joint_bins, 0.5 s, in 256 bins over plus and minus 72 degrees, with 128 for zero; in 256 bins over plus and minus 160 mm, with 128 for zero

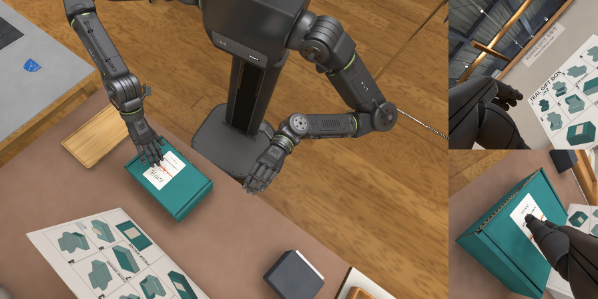R joints 108 43 -125 112 79 -38 -5, 502 -128 104, 21 -27 -94, 29 94 -20, 25, tips 47 87 62, 22 120 81, 4 128 86, -15 122 82, -34 103 72. L joints -10 58 -13 143 154 46 -109, 470 232 199, 79 -4 -61, -60 10 -79, 81, tips 12 11 103, 18 -89 104, 3 -89 105, -10 -89 102, -23 -86 87. Torso joints 700. Base. Camera 709 240 861, -39 -16 -91, -50 87 6

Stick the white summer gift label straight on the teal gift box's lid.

145 160 130 150 140 111 111 79 128 128 128 128 128 128 128 128 128 128 128 128 128 128 128 128 128 128 128 128 128 128 255 128 128 128 128 128 128 128 128 128 128 128 128 128 128 128 127 128 128 128
